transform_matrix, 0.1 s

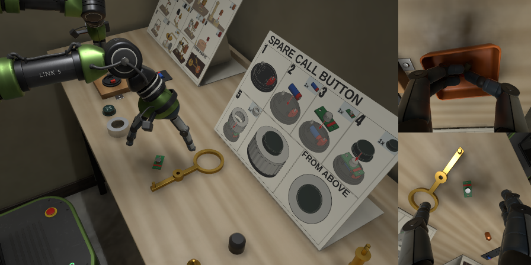R 458 -336 73, -2 2 -100, -75 66 3, 126, tips 0 -75 146, 12 74 147, -12 74 147. L 505 197 8, 0 0 -100, 23 97 0, 3, tips 0 8 130, 12 -10 131, -12 -14 129. Base. Camera 202 -907 683, 39 62 -68, 84 -54 0
right matrix: -0.660 -0.751 -0.022 0.458 -0.751 0.660 0.020 -0.336 -0.001 0.030 -1.000 0.073; gripper: 0.126; thumb: 0.000 -0.075 0.146; index: 0.012 0.074 0.147; middle: -0.012 0.074 0.147
left matrix: -0.974 0.228 -0.004 0.505 0.228 0.974 -0.002 0.197 0.003 -0.003 -1.000 0.008; gripper: 0.003; thumb: 0.000 0.008 0.130; index: 0.012 -0.010 0.131; middle: -0.012 -0.014 0.129
base: 0.000 0.000 0.000

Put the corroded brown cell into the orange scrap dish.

right matrix: -0.660 -0.751 -0.022 0.457 -0.751 0.660 0.021 -0.336 -0.001 0.030 -1.000 0.073
left gripper: 0.000; thumb: 0.000 0.004 0.128; index: 0.012 -0.003 0.127; middle: -0.012 -0.013 0.129
